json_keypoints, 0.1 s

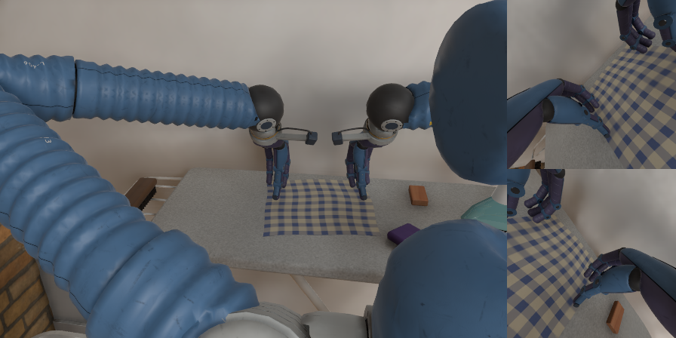R 670 144 926, -3 -1 -100, 96 27 -3, 42, tips 15 13 144, 23 70 142, 6 70 142, -10 71 137. L 643 324 926, -4 0 -100, -100 1 4, 42, tips 15 -13 144, 23 -70 142, 6 -70 142, -11 -71 137. Camera -220 185 1407, 87 20 -44, 20 -98 -3
{"right": {"points": [673.7, 145.2, 1045.6, 640.1, 135.8, 926.7, 699.8, 152.4, 924.7], "thumb": [14.5, 12.7, 144.4], "index": [22.9, 69.6, 142.0], "middle": [5.9, 69.8, 141.9], "ring": [-10.3, 70.9, 137.4]}, "left": {"points": [647.5, 323.8, 1046.1, 611.8, 323.8, 927.4, 673.8, 323.3, 925.0], "thumb": [15.2, -12.9, 144.4], "index": [23.2, -69.8, 142.3], "middle": [6.2, -70.0, 142.3], "ring": [-10.6, -71.2, 137.3]}}

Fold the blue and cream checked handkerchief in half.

{"right": {"points": [673.0, 145.7, 1025.6, 639.3, 136.3, 906.7, 699.3, 152.9, 904.6], "thumb": [14.7, 13.1, 144.3], "index": [22.9, 69.8, 142.1], "middle": [5.8, 70.0, 142.0], "ring": [-10.4, 70.9, 137.5]}, "left": {"points": [647.8, 324.6, 1025.9, 611.8, 324.6, 907.2, 674.4, 324.1, 904.8], "thumb": [15.0, -12.2, 144.3], "index": [23.2, -70.0, 142.3], "middle": [6.2, -69.9, 142.4], "ring": [-10.6, -71.0, 137.3]}}
